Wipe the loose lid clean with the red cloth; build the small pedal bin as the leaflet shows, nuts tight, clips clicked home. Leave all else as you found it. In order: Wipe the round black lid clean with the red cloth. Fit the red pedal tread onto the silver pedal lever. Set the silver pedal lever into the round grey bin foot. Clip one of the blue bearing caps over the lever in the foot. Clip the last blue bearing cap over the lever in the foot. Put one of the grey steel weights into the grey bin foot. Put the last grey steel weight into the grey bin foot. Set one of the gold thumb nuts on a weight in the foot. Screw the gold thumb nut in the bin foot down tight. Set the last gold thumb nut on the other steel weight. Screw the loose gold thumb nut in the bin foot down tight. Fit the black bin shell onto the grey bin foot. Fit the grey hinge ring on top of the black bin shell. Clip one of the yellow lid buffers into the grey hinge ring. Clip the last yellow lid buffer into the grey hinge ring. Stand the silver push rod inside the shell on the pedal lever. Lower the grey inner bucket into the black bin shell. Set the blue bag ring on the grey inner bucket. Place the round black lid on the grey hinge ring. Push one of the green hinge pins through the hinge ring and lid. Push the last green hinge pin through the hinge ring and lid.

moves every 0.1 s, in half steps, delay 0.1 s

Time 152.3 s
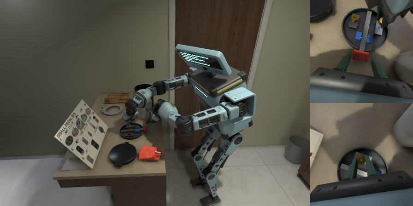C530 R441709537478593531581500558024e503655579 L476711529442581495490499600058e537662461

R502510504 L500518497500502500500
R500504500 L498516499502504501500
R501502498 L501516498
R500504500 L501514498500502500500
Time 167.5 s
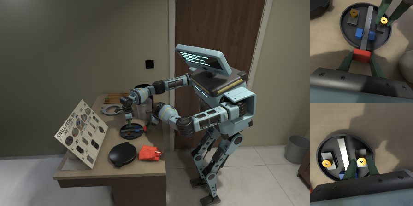C530 R442715537500600501469499595031e502658585 L476716528442581497493499600049e538664460

R500498500500476500500
R500500500
hold
R500500500500502500469
R500500500500506500500
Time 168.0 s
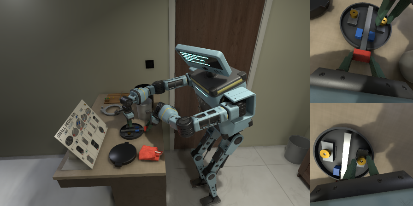C530 R442715537500600501451499587031e502657585 L476716528442581497493499600049e538664460

R500500500500518500500
R501500498500556500500
R500500500500596500500
R500500500500614500500
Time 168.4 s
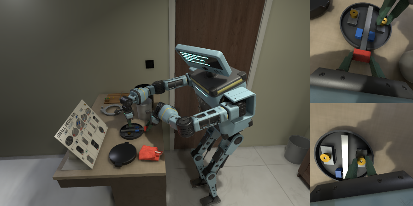C530 R442715537500600501479499598023e502658585 L476716528442581497493499600049e538664460

R500500500500618500500
R500500500499618502500
R500500500499618502500
R500500500500618500500
